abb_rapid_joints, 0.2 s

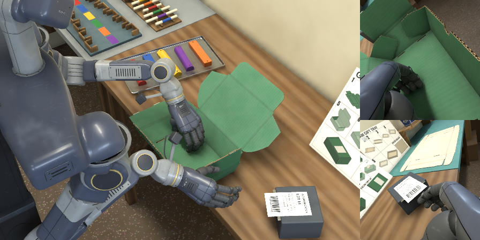R joints 21 -31 -38 126 110 58 -50, 398 -223 120, 86 6 -51, 5 -100 -3, 71, tips 16 4 125, 21 90 126, 4 90 125, -13 91 122, -28 92 108. L joints 40 45 -80 88 72 -70 -50, 431 39 17, 1 0 -100, -4 100 0, 57, tips 15 -10 125, 20 -81 125, 4 -84 125, -12 -85 122, -27 -87 109. Torso joints 595. Base. Camera -173 -942 1259, 37 61 -70, 84 -54 -3
T_ROB_R: MoveAbsJ [21.0,-31.1,-37.5,125.9,109.9,57.8,-49.9], vmax, fine, tool0;
T_ROB_R: g_MoveTo 71.3;
T_ROB_R: Set_thumb [15.8,3.7,124.7];
T_ROB_R: Set_index [21.2,90.1,125.8];
T_ROB_R: Set_middle [3.7,90.1,125.4];
T_ROB_R: Set_ring [-12.6,90.9,121.8];
T_ROB_R: Set_little [-28.1,92.4,107.6];
T_ROB_L: MoveAbsJ [40.1,44.9,-80.1,88.1,71.5,-70.3,-49.9], vmax, fine, tool0;
T_ROB_L: g_MoveTo 57.1;
T_ROB_L: Set_thumb [15.2,-10.4,124.5];
T_ROB_L: Set_index [20.3,-81.1,124.8];
T_ROB_L: Set_middle [3.9,-83.8,124.6];
T_ROB_L: Set_ring [-12.4,-84.5,121.7];
T_ROB_L: Set_little [-27.1,-87.0,109.3];
Set_torso [595.1];
Set_base [0.0,0.0,0.0];

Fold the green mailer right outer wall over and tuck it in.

T_ROB_R: MoveAbsJ [23.0,-26.7,-44.8,125.8,111.4,65.8,-54.2], vmax, fine, tool0;
T_ROB_R: g_MoveTo 72.2;
T_ROB_R: Set_thumb [16.7,2.9,124.6];
T_ROB_R: Set_index [21.1,90.3,125.8];
T_ROB_R: Set_middle [3.8,90.3,125.5];
T_ROB_R: Set_ring [-12.6,91.5,121.8];
T_ROB_L: MoveAbsJ [40.6,43.9,-80.6,87.0,71.6,-69.6,-51.6], vmax, fine, tool0;
T_ROB_L: g_MoveTo 58.3;
T_ROB_L: Set_thumb [15.1,-10.4,124.9];
T_ROB_L: Set_index [20.9,-83.5,125.1];
T_ROB_L: Set_middle [4.0,-84.0,124.8];
T_ROB_L: Set_ring [-12.4,-84.3,121.7];
T_ROB_L: Set_little [-27.5,-86.4,109.3];
Set_base [0.1,0.1,0.0];
